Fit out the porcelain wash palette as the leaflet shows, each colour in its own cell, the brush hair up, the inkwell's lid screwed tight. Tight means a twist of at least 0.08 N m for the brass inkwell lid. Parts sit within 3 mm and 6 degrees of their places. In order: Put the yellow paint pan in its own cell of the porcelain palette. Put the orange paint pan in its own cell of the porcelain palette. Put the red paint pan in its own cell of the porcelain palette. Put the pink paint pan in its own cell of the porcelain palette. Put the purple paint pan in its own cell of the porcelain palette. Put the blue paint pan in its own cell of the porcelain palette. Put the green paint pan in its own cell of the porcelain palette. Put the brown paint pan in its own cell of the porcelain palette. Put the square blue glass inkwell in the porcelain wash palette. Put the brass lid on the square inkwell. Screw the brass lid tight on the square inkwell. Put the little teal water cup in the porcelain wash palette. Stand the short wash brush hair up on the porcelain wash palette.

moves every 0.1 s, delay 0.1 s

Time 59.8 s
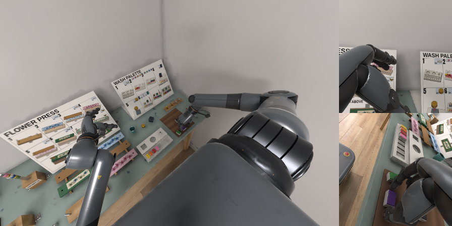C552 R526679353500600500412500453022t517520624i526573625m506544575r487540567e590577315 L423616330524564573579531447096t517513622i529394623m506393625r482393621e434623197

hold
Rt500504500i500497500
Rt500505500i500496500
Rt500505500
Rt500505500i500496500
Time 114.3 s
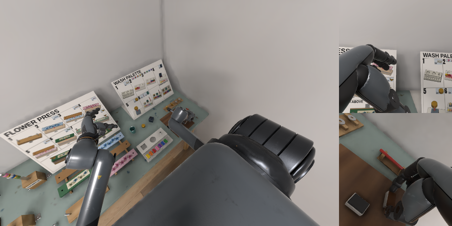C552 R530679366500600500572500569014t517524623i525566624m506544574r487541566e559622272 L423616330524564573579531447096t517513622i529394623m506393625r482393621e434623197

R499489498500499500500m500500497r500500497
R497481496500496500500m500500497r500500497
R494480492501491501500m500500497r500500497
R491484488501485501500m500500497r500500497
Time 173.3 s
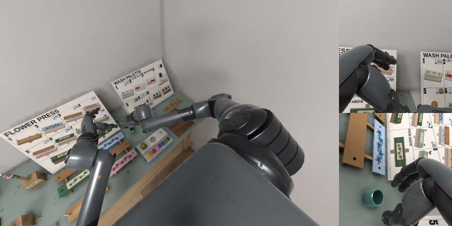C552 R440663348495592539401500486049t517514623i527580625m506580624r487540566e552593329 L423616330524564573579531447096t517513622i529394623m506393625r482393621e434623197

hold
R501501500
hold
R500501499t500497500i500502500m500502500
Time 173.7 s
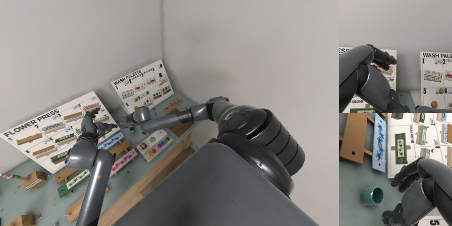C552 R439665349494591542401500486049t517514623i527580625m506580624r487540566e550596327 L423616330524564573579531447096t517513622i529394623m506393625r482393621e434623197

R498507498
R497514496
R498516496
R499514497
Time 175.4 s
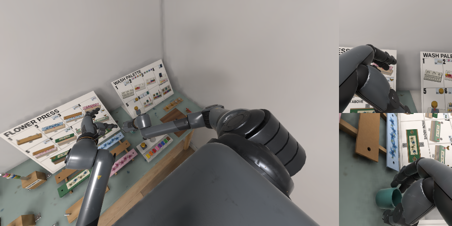C552 R438677348495590542401500487044t517517623i526577625m506577624r487540566e547603322 L423616330524564573579531447096t517513622i529394623m506393625r482393621e434623197

Rt500503500i500495500m500496500
Rt500503500i500495500m500496500
Rt500503500i500495500m500496500
Rt500503500i500495500m500496500
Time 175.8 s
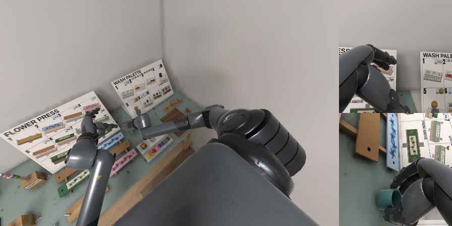C552 R438677348495590542401500487035t517520623i526572625m506572624r487540566e547603322 L423616330524564573579531447096t517513622i529394623m506393625r482393621e434623197

Rt500499500i500501500m500496500
Rt500501500i500499500m500501500
Rt500506499i500497499m500499499r500500499
R500498500t501511499i500494499m500497499r500500497
R501488500t500506499i500496499m500498499
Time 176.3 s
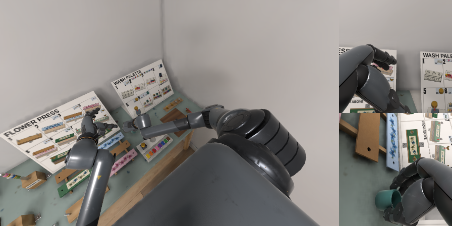C552 R438677348495590542401500487034t517520623i526570625m506571624r487540566e547603322 L423616330524564573579531447096t517513622i529394623m506393625r482393621e434623197

R503476498500501500500t501506499i500496499m500497499r500500497
R511468494500507500500t501507499i500495499r500500497
R519465489500513501500t501509499m500496499e523496497
R527471485500516500500t501510498i500494499r500500497e526500492
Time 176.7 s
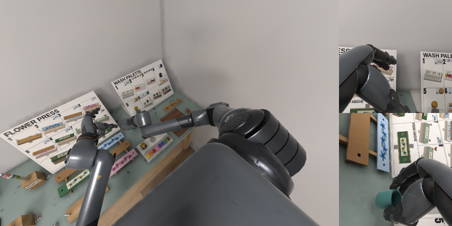C552 R441666346497590543400500494033t517521623i526570625m506570624r487540562e551600323 L423616330524564573579531447096t517513622i529394623m506393625r482393621e435623196

R533478483500517500500t501511498m500496499r500500497
R537489481500517500500t501512498i499493499m500495499
R539497480500517500500t501512498r500501498
R539505479500517500500r500501498
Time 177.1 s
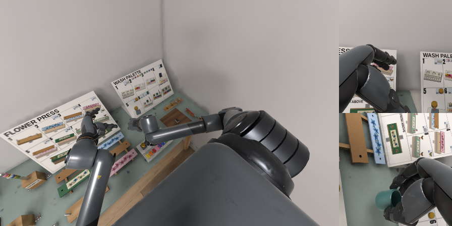C552 R456658339507591542402499518032t517521623i526570625m506570624r487540559e563602318 L423616330524564573579531447096t517513622i529394623m506393625r482393621e434623197

R536510481501515499500
R529513485501513499500
R520515490500511500500r500501499
R511515494
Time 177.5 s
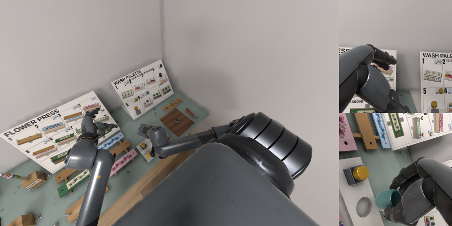C552 R469661332515590540407499537032t517521623i526570625m506570624r487541557e573605307 L423616330524564573579531447096t517513622i529394623m506393625r482393621e434623197

R506513497500502499500e502501497
R503508498
hold
hold
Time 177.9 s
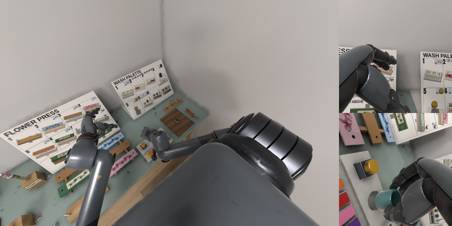C552 R473666330518590539409499542032t517521623i526570625m506570624r486542556e574606304 L423616330524564573579531447096t517513622i529394623m506393625r482393621e434623197

hold
R500503501498500501500
R500507501496500501500
R500508501496500501500
R499506501
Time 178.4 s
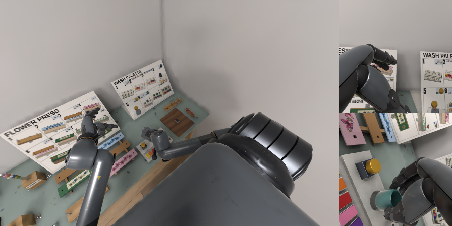C552 R473668330517592536409500542032t517521623i526570625m506570624r486542556e574606304 L423616330524564573579531447096t517513622i529394623m506393625r482393621e434623197

R500505500
R500504499
R500504499
R500505500
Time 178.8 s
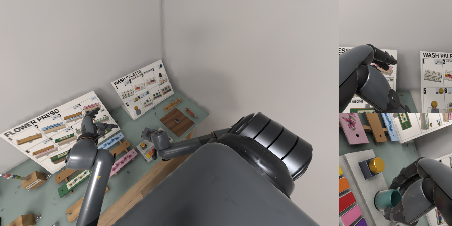C552 R473671330516592535409500542032t517521623i526570625m506570624r486542556e574606303 L423616330524564573579531447096t517513622i529394623m506393625r482393621e434623197

R500505500
R500505500
R500503500
hold
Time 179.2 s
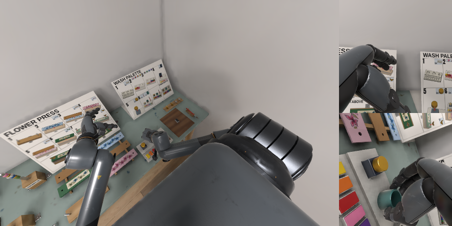C552 R473673330516592535409500542032t517521623i526570625m506570624r486542556e574607303 L423616330524564573579531447096t517513622i529394623m506393625r482393621e434623197

hold
Rt501506499i500496499m500497499
Rt500501500i500499500m500499500
Rt500499500i500501500m500501500
Rt500499500i500502500m500502500
Rt500498500i500503500m500503500
R500498500t500497500i500503500m500503500
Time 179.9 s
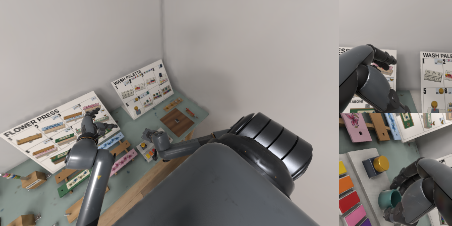C552 R472673330516592535409500542035t517519624i526571625m506571624r486542556e574607303 L423616330524564573579531447096t517513622i529394623m506393625r482393621e434623197

R499490499t500492500i501510500m500508500r500499504
R499480499t500493500m500508500r500498506
R500476499t500496500r500497507
R500478498m500503500r500499506
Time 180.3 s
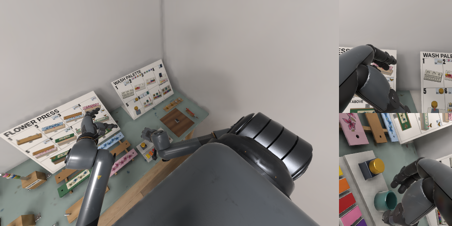C552 R472669330516592535409500542049t517513624i526579625m506578624r487541560e574606303 L423616330524564573579531447096t517513622i529394623m506393625r482393621e434623197

R500487499r500500504
Rr500501503
hold
Rr500500501
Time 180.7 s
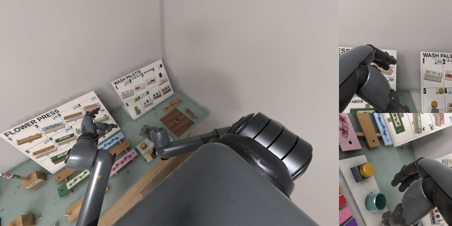C552 R472663329516592535409500542052t517512624i527582625m506581624r487540566e575605305 L423616330524564573579531447096t517513622i529394623m506393625r482393621e434623197

hold
Rt500497500i500503500m500496499
Rt500490501i501511501m500483489
Rt500481500i501516501m500469472
Rt501480499i502520498m500468458
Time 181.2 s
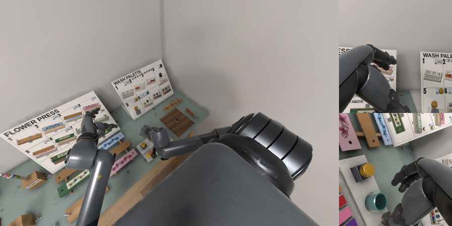C552 R472663329516592535409500542054t516510624i527585625m506576622r487540567e575605305 L423616330524564573579531447096t517513622i529394623m506393625r482393621e434623197

Rt500484497m500482464
Rm500493478
Rt500496499
Rm500499496
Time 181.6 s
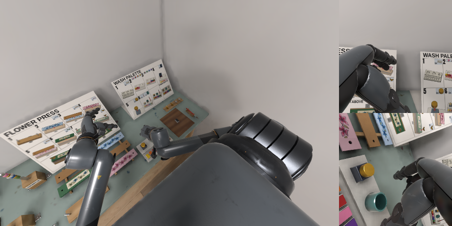C552 R472663329516592535409500542067t517489622i529601625m506545579r487540567e575605304 L423616330524564573579531447096t517513622i529394623m506393625r482393621e434623197

Rm500499498
hold
R501499500500501500500t500503501i500499500
R505495504500505503500t500508502i499494500e504497499
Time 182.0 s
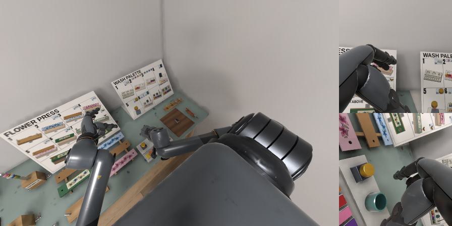C552 R472663329516592535409500542068t517487622i529601625m506544575r487540567e575605304 L423616330524564573579531447096t517513622i529394623m506393625r482393621e434623197

R509492508499510505500t500511502i499491500
R514490511499513507500t500511501i499492499
R517490513499516508500t500512500i499492499
R518491514499517508500t500510499i499490499
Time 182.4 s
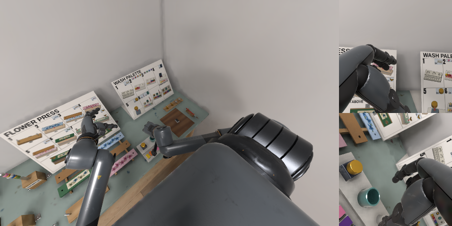C552 R477659333514594532417493556051t517499624i528591625m506544575r487540567e578604302 L423616330524564573579531447096t517513622i529394623m506393625r482393621e434623197

R518494514498517508500t500510500i499489500
R517496514499517508500t500511500i499488500
R517497514499517509500t500511500i500495500
R518498514499517509500t500510500i500495500e508500487
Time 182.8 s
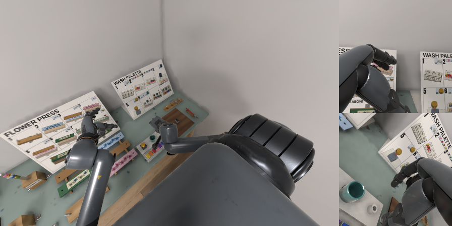C552 R484657339509596526436486575032t517512624i526577625m506544575r487540567e583604296 L423616330524564573579531447096t517513622i529394623m506393625r482393621e434623197

R519499514499517508500t500498500e507500488
R520500515499518508500t500501500i499492499m500500498r500500499e505501486
R519500515499517508500i500498500m500501500r500500501
R519500516499517508500i500498500m500501500r500500501
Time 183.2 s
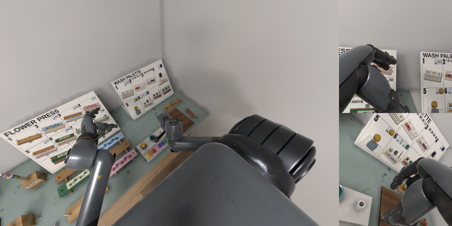C552 R492656345503597523460480590026t517516624i526572625m506544574r487540566e587604290 L423616330524564573579531447096t517513622i529394623m506393625r482393621e434623197

R519500515499517508500t500508499i499494499m500500499r500500499
R519500515499517508500t500501500i500500501m500499500r500500499
R519500515499517508500t500501500i500502500
R519500515499517509500t500499500m500500501r500500501
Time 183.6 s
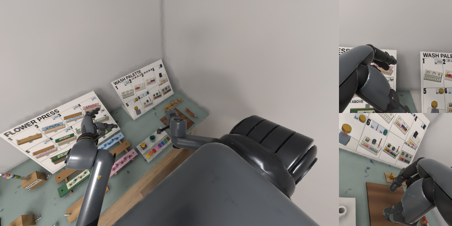C552 R500656352496598521486479597019t517520623i526569625m506544574r487540566e588605283 L423616330524564573579531447096t517513622i529394623m506393625r482393621e434623197

R519500514498517509500e499503489
R519500515498517508500e498504491 L500500500
R520500515499517508500e496505491
R519500514499517508500
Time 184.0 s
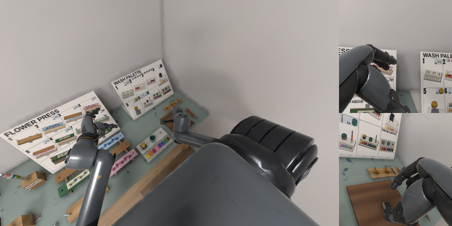C552 R509657358489597520514481597022t517520623i526573625m506544575r487540567e587607278 L423616330524564573579531447096t517513622i529394623m506393625r482393621e434623197

R519500514499517508500
R519500515499517508500
R519500515499517508500
R519500515499517508500e492506496
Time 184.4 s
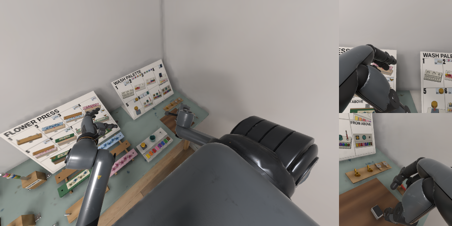C552 R517657365482596522541486590022t517520623i526573625m506544575r487540567e585609274 L423616330524564573579531447096t517513622i529394623m506393625r482393621e434623197

R519501515498517508500e492506498
R519500515498518508500e490507498
R518501514499517508500e489508498
R518503513499517508500e489508499
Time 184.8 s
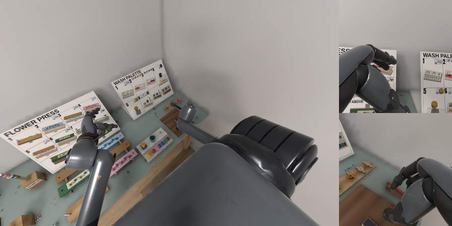C552 R525657371476594526564495577022t517520623i526573625m506544575r487540567e581612272 L423616330524564573579531447096t517513622i529394623m506393625r482393621e434623197

R517504513499517508500e488508500
R516506512499517508500e486508501
R515509511499517508500e485508501
R514512511498517508500e485507502
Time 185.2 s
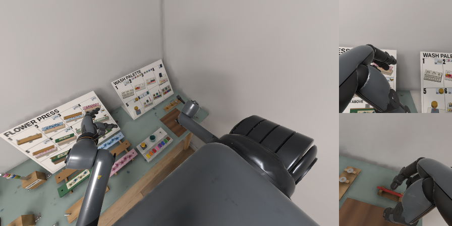C552 R532659377472591531581506558022t517520623i526573625m506544575r487540567e576615272 L423616330524564573579531447096t517513622i529394623m506393625r482393621e434623197

R514514510498517508500e484507504
R513516509499517508500e484507503
R511517508499516508500e485507504
R508513506499513506500e487505504
